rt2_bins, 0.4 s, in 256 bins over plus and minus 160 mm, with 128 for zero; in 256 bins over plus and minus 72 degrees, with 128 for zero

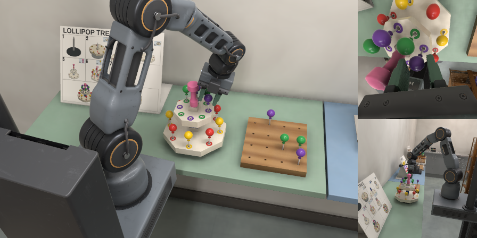R 409 -135 196, -3 30 -95, 10 -95 -30, 35. Base. Camera -426 -391 894, 68 30 -67, 35 -94 -6

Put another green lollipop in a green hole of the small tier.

0 129 116 144 127 129 125 150 128 128 128
